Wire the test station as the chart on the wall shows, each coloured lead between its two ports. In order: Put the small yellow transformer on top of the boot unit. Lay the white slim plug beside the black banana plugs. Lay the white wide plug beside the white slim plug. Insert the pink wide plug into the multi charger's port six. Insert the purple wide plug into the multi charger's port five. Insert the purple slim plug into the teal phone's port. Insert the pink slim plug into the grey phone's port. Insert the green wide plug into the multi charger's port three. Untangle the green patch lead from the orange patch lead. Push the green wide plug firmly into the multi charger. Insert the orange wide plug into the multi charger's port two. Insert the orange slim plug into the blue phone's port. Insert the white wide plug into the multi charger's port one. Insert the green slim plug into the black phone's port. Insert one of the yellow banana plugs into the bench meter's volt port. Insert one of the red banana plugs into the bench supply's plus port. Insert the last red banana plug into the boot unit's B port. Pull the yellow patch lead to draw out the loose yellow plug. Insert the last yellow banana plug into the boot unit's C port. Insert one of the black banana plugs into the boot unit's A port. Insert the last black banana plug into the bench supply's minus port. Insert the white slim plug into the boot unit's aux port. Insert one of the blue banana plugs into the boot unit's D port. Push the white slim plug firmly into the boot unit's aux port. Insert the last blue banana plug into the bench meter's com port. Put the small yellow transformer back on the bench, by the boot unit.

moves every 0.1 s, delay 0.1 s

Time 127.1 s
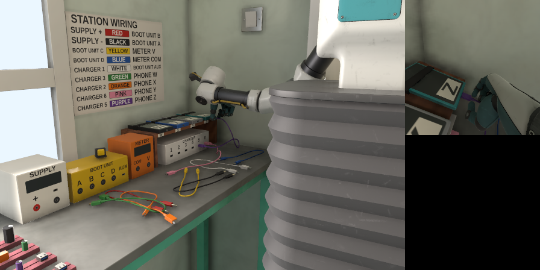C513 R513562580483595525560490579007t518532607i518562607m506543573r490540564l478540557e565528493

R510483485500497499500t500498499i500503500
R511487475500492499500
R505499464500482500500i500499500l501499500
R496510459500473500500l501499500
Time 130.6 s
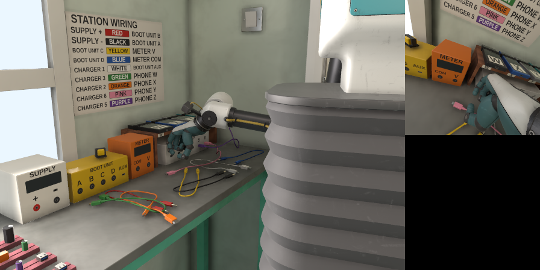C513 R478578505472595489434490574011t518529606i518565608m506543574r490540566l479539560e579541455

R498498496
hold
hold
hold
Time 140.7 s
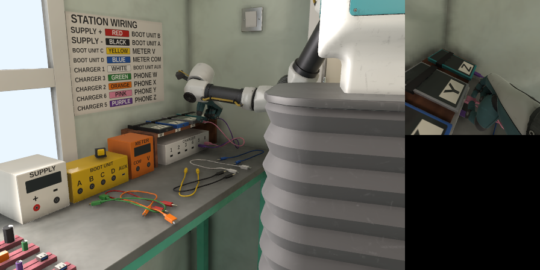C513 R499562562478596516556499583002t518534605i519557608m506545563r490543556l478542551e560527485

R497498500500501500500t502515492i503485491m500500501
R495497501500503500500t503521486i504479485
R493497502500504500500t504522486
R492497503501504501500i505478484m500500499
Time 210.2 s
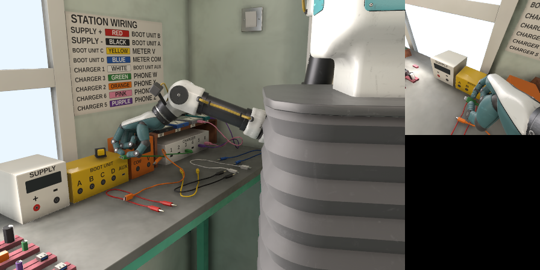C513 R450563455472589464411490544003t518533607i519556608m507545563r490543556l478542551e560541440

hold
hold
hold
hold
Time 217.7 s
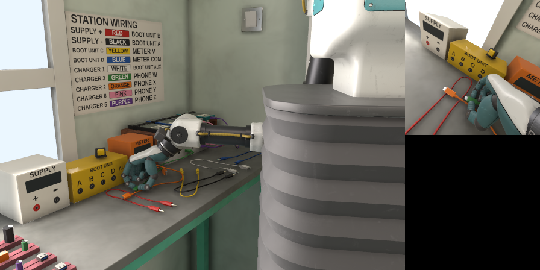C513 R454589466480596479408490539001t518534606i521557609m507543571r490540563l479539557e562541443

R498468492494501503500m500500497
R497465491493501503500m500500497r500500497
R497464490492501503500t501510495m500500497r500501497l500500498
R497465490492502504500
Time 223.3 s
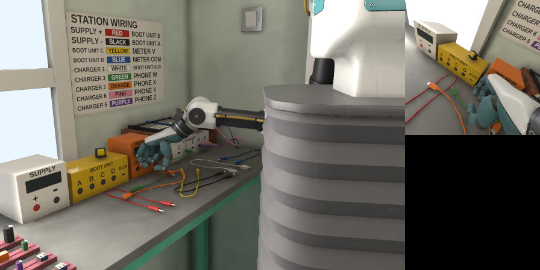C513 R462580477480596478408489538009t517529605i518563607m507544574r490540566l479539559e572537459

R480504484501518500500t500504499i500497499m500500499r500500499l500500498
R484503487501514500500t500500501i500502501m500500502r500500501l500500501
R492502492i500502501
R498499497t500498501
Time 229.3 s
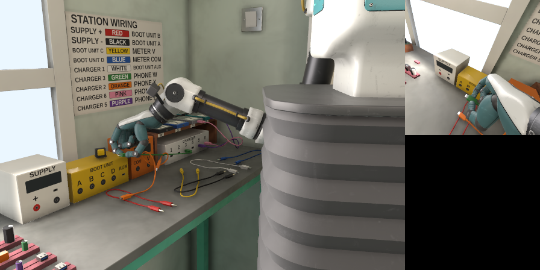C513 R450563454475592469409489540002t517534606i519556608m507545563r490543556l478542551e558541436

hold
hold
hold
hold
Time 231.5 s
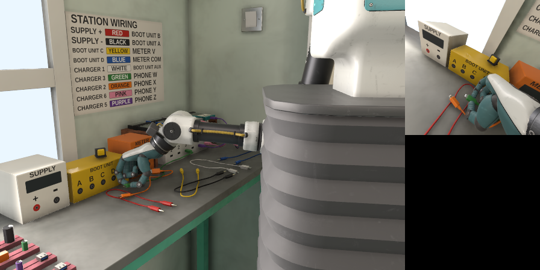C513 R450588464479595477409490541002t518534606i519557608m507545563r490543556l478542551e558541441

R504506507502501499500
R502502503
hold
hold
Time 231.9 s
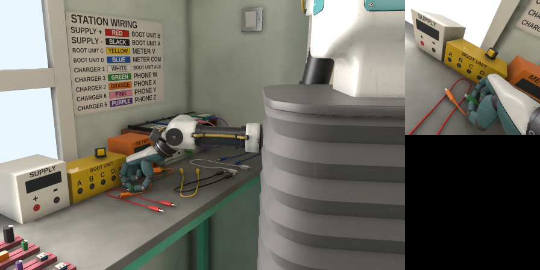C513 R451591467479596479410490542002t518534606i519557608m507545563r490543556l478541551e559541442

hold
R500499499
R500500498t500505498i501496498m500500501r500500501
Rt499502499i500499499m500500503r500499502l501500501
R500500499t499498501i499504500m500499507r500498506l501498505
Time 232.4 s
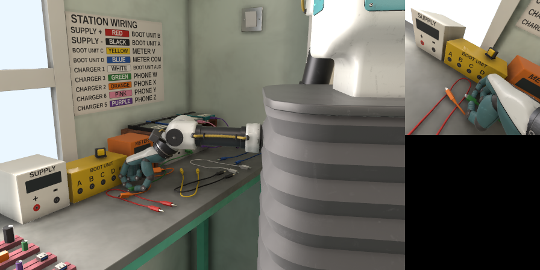C513 R451591467479596479410490542002t518534606i519557608m507545564r490543557l478541551e559541442

Rt500495501i499507500m499499509r500498508l501498507
Rt500494501i499507500m499499507
Rt500494501m500500502r500499504l500500504
Rt500495500m500500502r500500502
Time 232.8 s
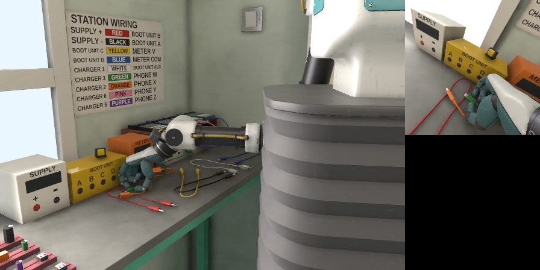C513 R451591467479596479410490542009t518531606i518565608m506543573r490541565l479539558e559541442

Rt499496500r500500501
R501499498
R501494498i500499500
R501487498501501501500t499495500i500503499
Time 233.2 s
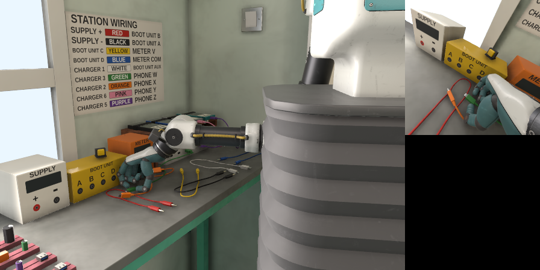C513 R451591467480596479410490542012t518527606i517566608m506543574r490540566l478539560e559541442

R504481499501506501500
R509477501500513500500t500499500
R517475509500520500500i500501500
R524475519500525500500t500502500
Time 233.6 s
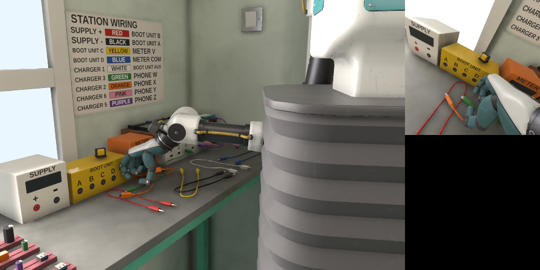C513 R453584467477596482415490552017t517524606i517569607m506543574r490540566l479539560e561541440

R529480530500526500500
R530488539500525500500
R529496544500526500500
R526501545501527500500
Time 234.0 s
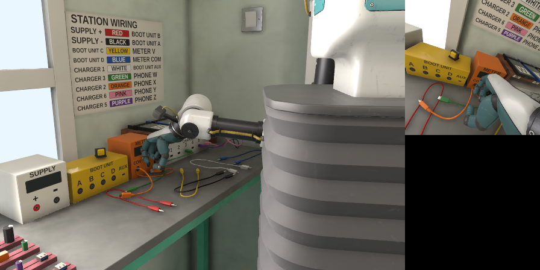C513 R464577480472595490437489577016t517525606i517569607m506543574r490540566l479539560e569541442

R520502540501525500500
R515502533501521499500
R509501523500516499500
R506501515500511500500
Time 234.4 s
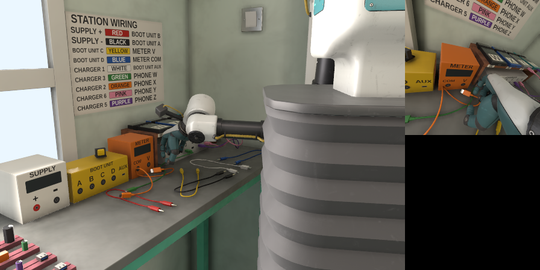C513 R471578496470595500464489593016t517525606i517569607m506543574r490540566l479539560e572540450

hold
hold
R500499500
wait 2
R501502502500512499500t500504500i500496500
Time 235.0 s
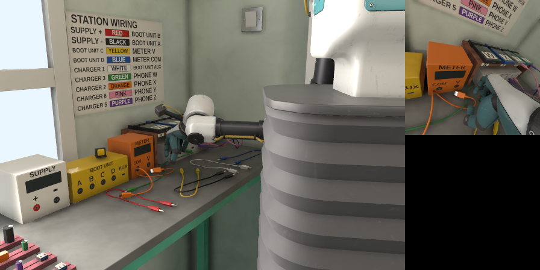C513 R472579499470595502471489595016t517525606i517569607m506543574r490540566l479539560e571539452

R502505505500523499500
R502507507500530500500i500496500
R502508507501530500500t500502500i500497500
R503508508501531500500i500500501
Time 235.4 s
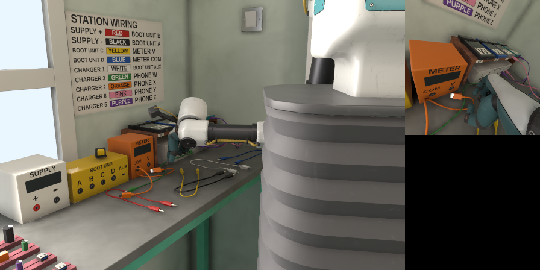C513 R473581501472596508494490599011t517529606i517565607m506543574r490540566l479539560e565540448

R503507509500530500500t500500499i500498499m500500499r500500499l500500499
R503507509500531500500t500501500i500499500m500501500r500499500l501500500
R502506508500529499500t501502499i501496498m500500499r500500499l500500499
R501508504500519499500t501500500i500500501m500500501r500500501l501500500
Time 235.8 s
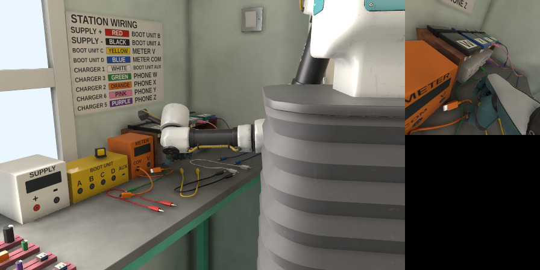C513 R474584506477595519535490593009t517530606i518564607m506543574r490540566l479539559e553539446

R501510501t501502499i501497499m500500499r500500499l500500499
R502513499t500500501i500501501m500500501r500500501l500500501
R501511499
R500509499
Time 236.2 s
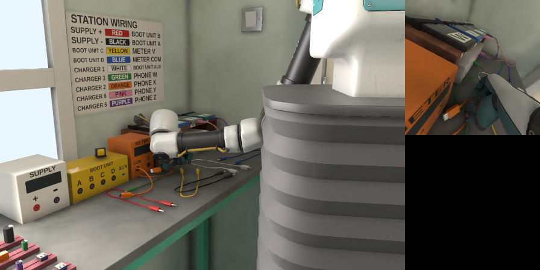C513 R475589507481596523550489586006t518532605i518562607m506543573r490540565l479539559e546538446

R500506499t500505500i500495500
Ri500495500
Ri500495500
Ri501495500
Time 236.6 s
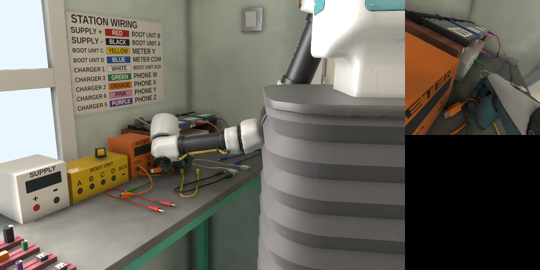C513 R474591507481596522550490586003t518533607i518559608m506543574r490540566l479539560e546538446

R501503501i501495500
Rt499503500i500495500
R501502500t499498500i500495499
R501499500i500495499
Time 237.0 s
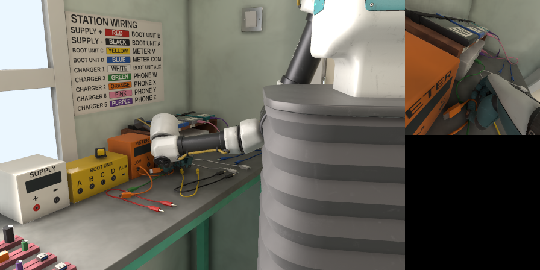C513 R474591507481596522550490586000t518535606i519554608m506543574r490540566l479539560e545538446

R501497499i501495498
R502493498t499500500i500499499
R503490497t500504499i501497498m500500499r500500499l500500499
R504487497t500508497i501494496m500500497r500500497l501500497
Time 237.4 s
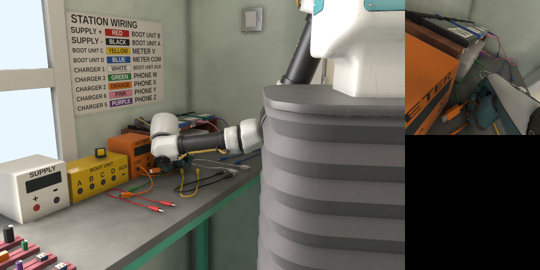C513 R475590507481596522550490586000t518534606i519550608m506543574r490540566l479539560e546538446

R505487497t501510496i502492495
R504490498t501509496i502492495m500500497r500500497l501501497
Rt501509496i502492495m500500497r500500497l501500497
Rt500509496i502492495m500500497r500500497
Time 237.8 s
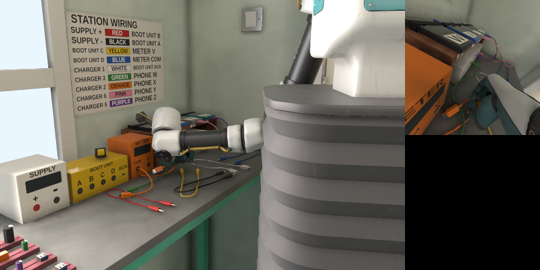C513 R476586506481596522550489586000t519537605i520549607m506543571r490540563l479540557e548538446

Rm500500497r500500497l500500498
Ri502492495m500500497r500500497l500500498
Rm500500497l500500498
R501497499m500500497r500501498l500501498
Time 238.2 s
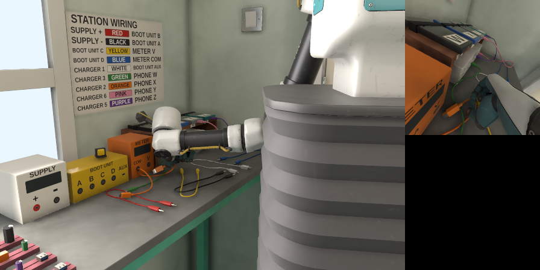C513 R476586506481596523550489586000t519538606i520549607m506543567r490540560l479540554e548538446

R503494499m500500497r500501498
R507491498500499500500m500501498l500501499
R512487495500497500500r499501499l500501499
R517487492500493500500m500501499
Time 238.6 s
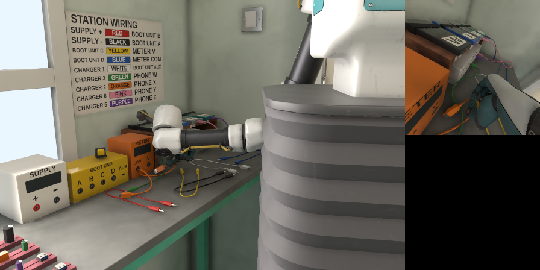C513 R477585506481596522549489586000t519538606i520549607m507544564r490541557l479541552e550539446

R520489490501490500500m500501499r500501499
R520493487501486500500r500502499
R519495483500481500500
R515497479500477500500
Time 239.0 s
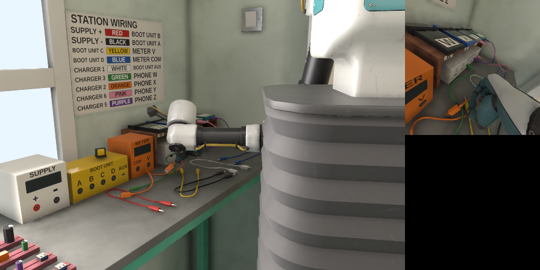C513 R484581503479596521538489592000t519538606i520549607m507545563r490542556l478541551e561541445

R509498477500473500500
R502498476500471500500
R497498476500469500500
R493497477500471501500
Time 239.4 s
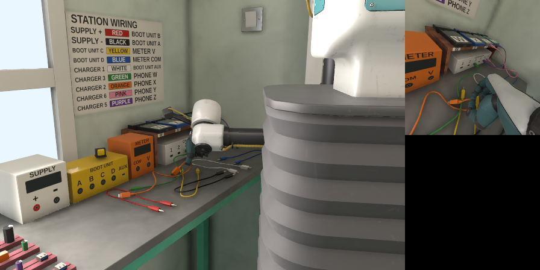C513 R488580495473596512505489599000t519538606i520549607m507545563r490543556l478542551e577541442

R490498480500474501500i502491494
R490497485500479500500
R492498489500485500500
R495498493500491500500
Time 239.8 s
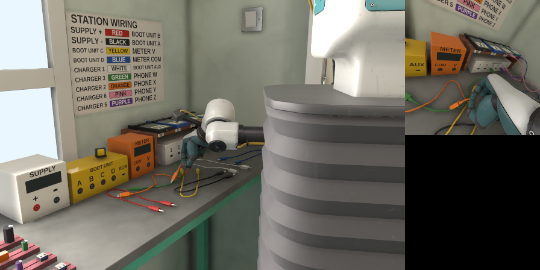C513 R485580487471596502470489595000t519538606i520548607m507545563r490543556l478542551e585539441

hold
hold
hold
R500496498499499500500
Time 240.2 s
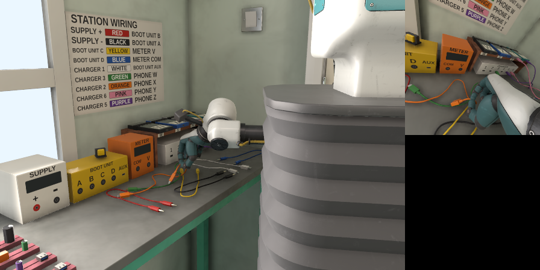C513 R484580485471596500463489592000t519538606i520548607m507545563r490543556l478542551e586539441

R500493495499497500500
R500489490500491500500
R499487485500486500500
R497487482500484500500
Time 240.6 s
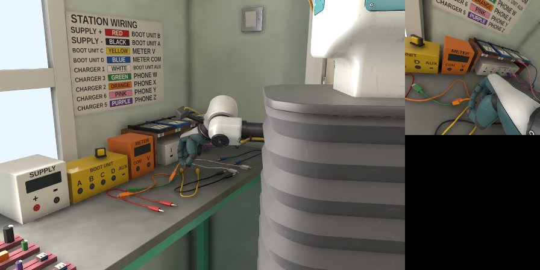C513 R485578483471596498458490590000t519538606i520548607m507545563r490543556l478542551e587539441

R495489483500484500500
R496493488500487500500
R497496492500491500500
R498498496
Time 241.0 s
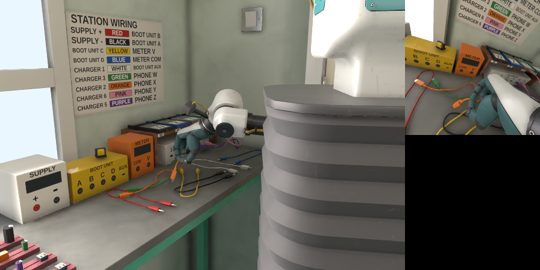C513 R484574477472596492441489580000t519538606i520548607m507545563r490543556l478542551e590538441

hold
R499498499500499500500
hold
hold
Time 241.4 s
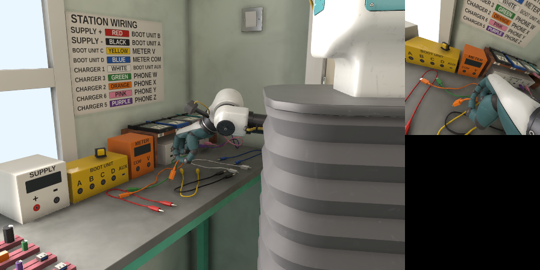C513 R483574476472596491438489578000t519538606i520548607m507545563r490543556l478542551e590538442

hold
B501501500
B503507500
B508518500
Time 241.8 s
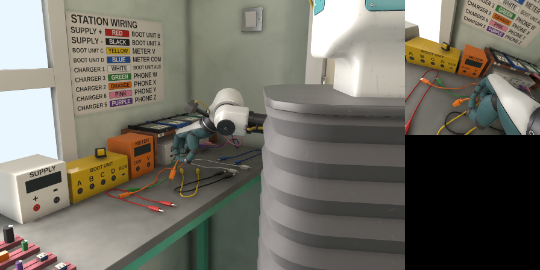C513 R483574476472596490437489577000t519538606i520548607m507545563r490543556l478542551e590538442

B513529500
B518539500
B522548500
B524554500
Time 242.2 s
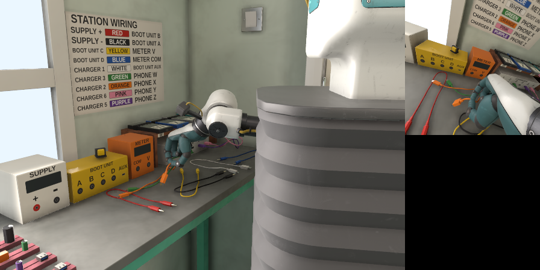C513 R477573466472595490437489577000t519538606i520548607m507545563r490543556l478542551e583538430

B526558500
B528561500
B528560500
B526558500
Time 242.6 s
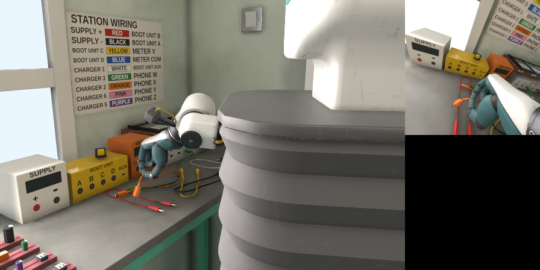C513 R463573443472596491437489577000t519538606i520548607m507545563r490543556l478542551e569538409

B523552500
B521546500
B517538500
B513528500
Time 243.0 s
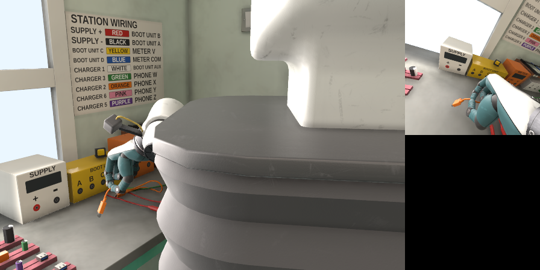C513 R449574422472596491437489577000t519538606i520548607m507545563r490543556l478542551e556538389

B508516500
hold
hold
hold
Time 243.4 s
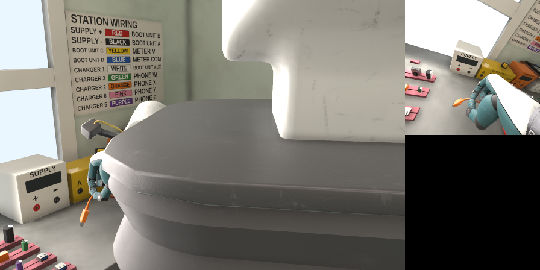C513 R444574414472596491437489577000t519538606i520548607m507545563r490543556l478542551e551538381

hold
hold
hold
R498499498
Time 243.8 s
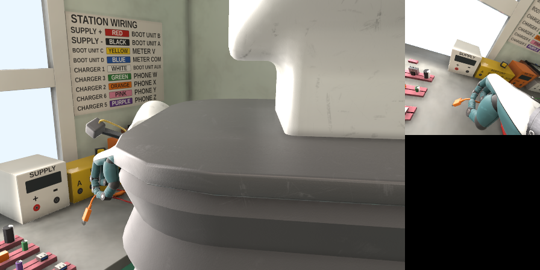C513 R445574415472596490437489577000t519538606i520548607m507545563r490543556l478542551e551538381

hold
hold
hold
hold
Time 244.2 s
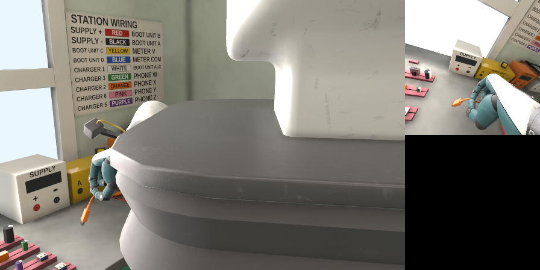C513 R444574415472596490437489577000t519538606i520548607m507545563r490543556l478542551e551538381

hold
hold
R498502499
R497507498500501500500
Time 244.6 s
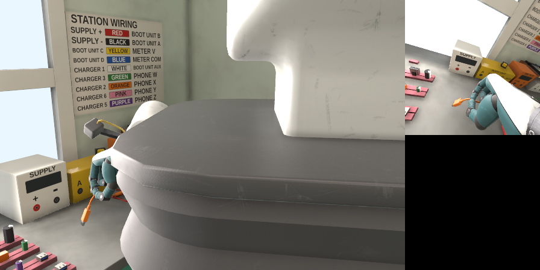C513 R444574415472596491437489577000t519538606i520548607m507545563r490543556l478542551e551538381

R496514499500503500500
R496519501500504500500
R498522505500504500500t500509495
R501523508500504500500
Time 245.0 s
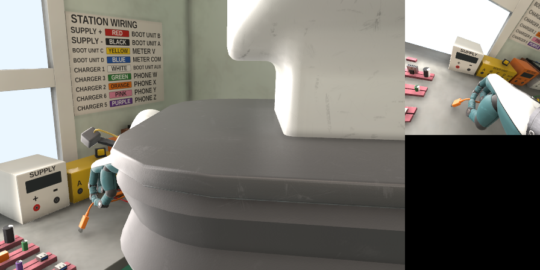C513 R443579415472596491440490579000t519538606i520548607m507545563r490543556l478542551e549539379

R503523510500504500500
R504522510
R503518509
R503513507500499500500t500509496
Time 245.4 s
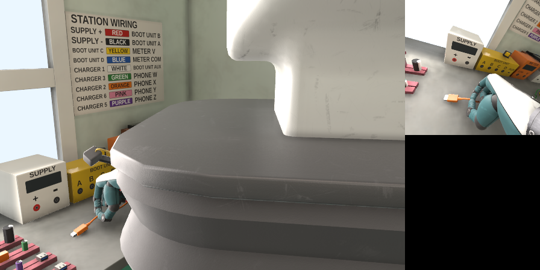C513 R444588419471595492444490582000t519538606i520548607m507545563r490543556l478542551e549538381

R501506504t500505497i501497497m500500502r500499502l500500501
Rt499497501i499508500m500499504r500499504l501498505
Rt499491502i498516501m500499509r500497507
R499499499t498489503i497516501m500500507r500498507l501498506
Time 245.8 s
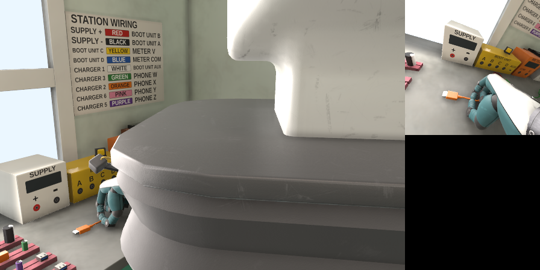C513 R445591421471595492443490582000t519539605i520550606m507545565r490542558l478541553e550538383

Rt499489503i498511501m500500506r500499505
Rt498491502i499503500m500500504r500500502l500500502
Rt499492501r500500502l500500501
Rt498486500i500505500r500500501l500500501
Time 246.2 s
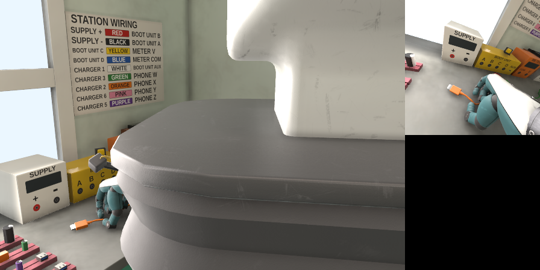C513 R445591421471595492443490581010t518530606i517566608m507544573r490540565l479539559e549538383

R500500499t497482500i499510500
R500498499t496481500
R501496498t497487499
R501494498
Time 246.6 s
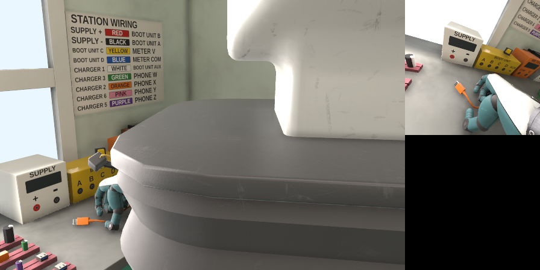C513 R444590421471595492443490581029t516515607i517575608m507544574r490540566l479539560e549538384

R500488498
R498482498501499500500t501504498i500495500
R495482494501494500500t503514499
R492485490501489500500t503514499i500495500
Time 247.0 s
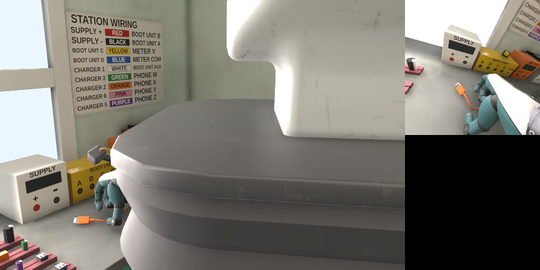C513 R445586421471595492443490581033t514512608i516575608m507544574r490540566l479539560e550538384

R490487488500485500500t502509499
R489488488500485500500t500498499i500497499m500500499
R492492492500490500500t500497500i500497500m499500500
R496496496t500499500
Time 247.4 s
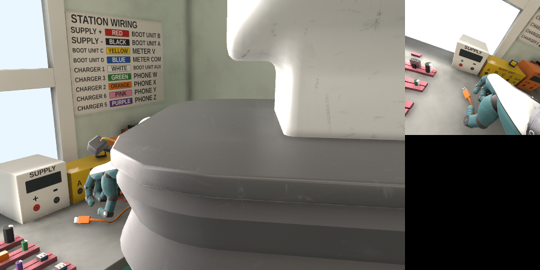C513 R442582417473596488430489570018t517524606i517570607m507544574r490540566l479539560e550538385

Rt501503500
Rt500502500
Rt500504499i501496499m500500499r500500499l500500499
R501495501500502500500t500501500i500499500m501500500r500501500l500501500
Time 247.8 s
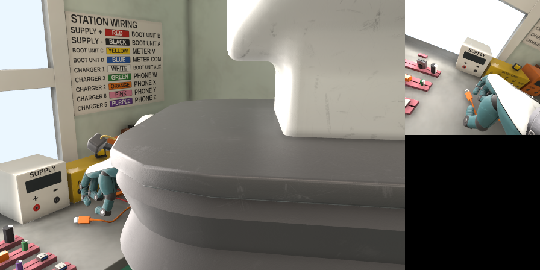C513 R441581416474596487427489568017t517524606i517568608m506544574r490540566l479539560e549538386

R502489504500506500500t501504499i501496499m500500499r500500499l500500499
R505482510500514500500t500501500i500499500m500500501r500500501l500500501
R509475518500523500500t500504499i500496499m500500499r500500499l500500499
R512474523500527500500t500500501i499502501m500500501r500500501l500500501
